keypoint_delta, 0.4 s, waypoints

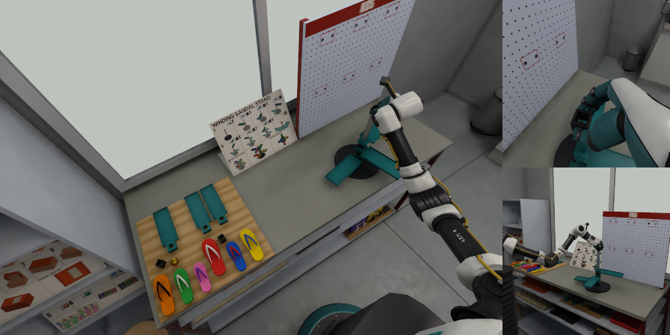R 421 685 765, -36 82 45, 77 -1 64, 23, tips 16 28 125, 24 66 126, 7 66 125, -10 43 56, -22 42 51. Base. Camera 1025, -10 79 60, 99 12 0

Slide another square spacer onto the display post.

R501540500509500509487500491t502518495i498491497m499492497r500500500l500500500
